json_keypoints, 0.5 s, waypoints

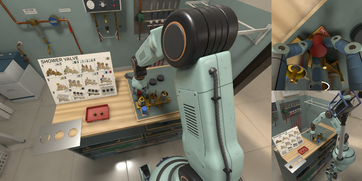R 469 34 70, -1 0 -100, 26 -97 0, 24, tips 0 -17 145, 20 9 146, -17 9 146. Base. Head -17 52. Camera 44 188 669, 59 -18 -78, -30 -96 0
{"arm": {"points": [470.0, 33.8, 190.4, 463.1, 55.0, 70.5, 474.4, 12.8, 70.3], "thumb": [0.0, -17.3, 145.3], "index": [20.2, 9.5, 145.9], "middle": [-17.5, 9.5, 146.0]}, "base": [0.0, 0.0, 0.000], "head": [-0.299, 0.901]}

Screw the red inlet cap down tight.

{"arm": {"points": [471.0, 33.3, 191.3, 467.2, 54.4, 71.4, 472.3, 12.7, 71.3], "thumb": [0.0, 11.6, 126.5], "index": [-20.3, -9.6, 114.4], "middle": [20.4, -11.1, 114.2]}, "base": [0.2, -0.2, 0.000], "head": [-0.298, 0.904]}
